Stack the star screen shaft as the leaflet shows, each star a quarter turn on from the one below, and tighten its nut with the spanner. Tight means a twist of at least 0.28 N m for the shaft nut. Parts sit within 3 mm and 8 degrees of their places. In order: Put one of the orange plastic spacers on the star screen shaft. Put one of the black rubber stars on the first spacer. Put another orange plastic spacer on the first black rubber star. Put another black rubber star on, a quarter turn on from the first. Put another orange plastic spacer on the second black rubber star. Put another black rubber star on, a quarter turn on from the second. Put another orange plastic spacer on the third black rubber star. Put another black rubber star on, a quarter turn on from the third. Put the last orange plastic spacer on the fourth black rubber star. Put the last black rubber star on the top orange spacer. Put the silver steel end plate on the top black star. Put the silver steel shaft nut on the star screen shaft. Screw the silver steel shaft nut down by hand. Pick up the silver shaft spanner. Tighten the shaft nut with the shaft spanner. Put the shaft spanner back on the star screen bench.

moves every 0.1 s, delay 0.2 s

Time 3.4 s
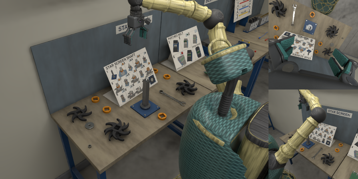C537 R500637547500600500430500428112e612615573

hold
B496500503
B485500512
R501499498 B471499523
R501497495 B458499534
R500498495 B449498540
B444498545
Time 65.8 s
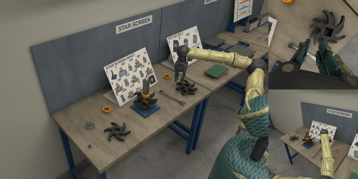C537 R582736597501600503587500451029e698696570

R499506498500500500500
hold
hold
hold
hold
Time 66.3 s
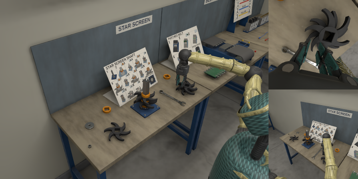C537 R585744599500600500588500452029e700709574

R500501499
R498504497e500508502
R496509494500501500500e497512504
R495517492500502500500e497518505
R496522492e500518505
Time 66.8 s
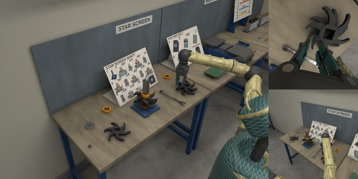C537 R584744597500600500588500452029e700710574

R498520495e501513503
R500515498
R500509499
hold
hold
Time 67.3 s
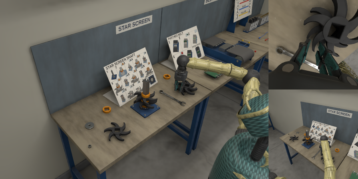C537 R583754594500600500587500451029e700717576

R500498499500500500472
R500499500
hold
hold
hold
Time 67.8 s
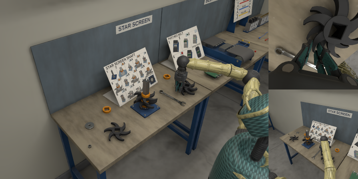C537 R583754594500600500587500451015e700718576

hold
R498489499500501500500
R495478497500502499500
R485467491501502499500
R473462484501503498500
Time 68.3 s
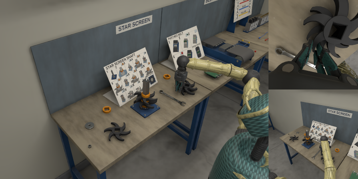C537 R583753594500600500587500450015e700717576

R467460482501505497500
R466462481501505498500
R465463481501505498500
R464465482501505498500
R463467484501505498500
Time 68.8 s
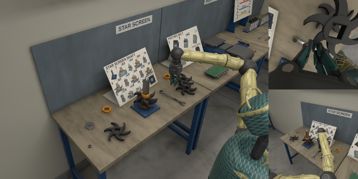C537 R569734588503600500583498444015e685694574

R464467487500505498500
R463467485500505498500
R461466482501505498500e459471486
R461466482501505499500
R461469484501506498500
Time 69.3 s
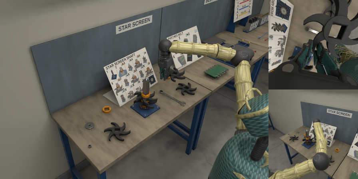C537 R549715578507600500576495436015e663673567

R460470485501506498500
R459471483501505498500
R459472481500505498500
R459473479500505498500
R458477476501505498500
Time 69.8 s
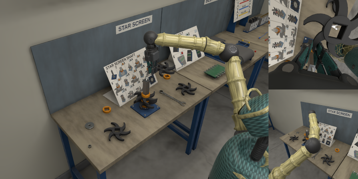C537 R527698569511599501569493428015e639659557

R459484472501505498500
R461497469501504499500e461497481
R466511470500504499500
R478523480500503499500
R488529490500502499500
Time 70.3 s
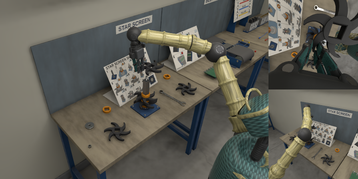C537 R504689555514599500562491422015e614653544

R496526497
R498519500
R500509500
hold
hold
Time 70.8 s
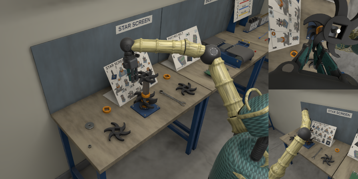C537 R497702549516599499559490420015e608656544

hold
hold
R499503499
R498507498
R501506498
R504503498500500501500
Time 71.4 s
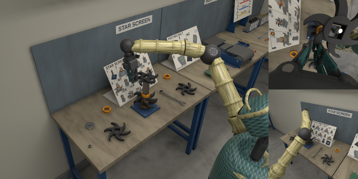C537 R497703549515599499559490420015e608656544

R504502498501500506500
R502500500501500509500
R501500500500500510500
R500500500500500510500
R500509500500500506500
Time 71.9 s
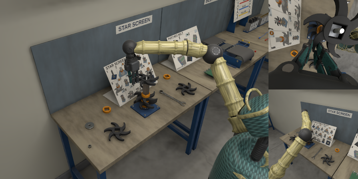C537 R498705549509600500559494420015e613656546

R500522500500500502500
R499534499
R500539498
R500538499
R500530499e500512510
